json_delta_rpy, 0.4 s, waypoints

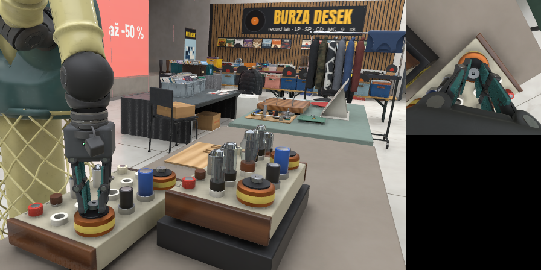R 601 -638 129, 1 0 -100, -92 -39 0, 21. Base. Camera 941 -1129 409, -25 94 -25, 96 27 4

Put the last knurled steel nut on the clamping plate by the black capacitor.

{"arm": {"position": {"x": -1.4, "y": 0.0, "z": -0.7}, "rotation": {"roll": 0.3, "pitch": 0.3, "yaw": -51.0}, "grip": 0.00}, "base": {"forward": 0.1, "left": 0.1, "turn_left": 0.0}}
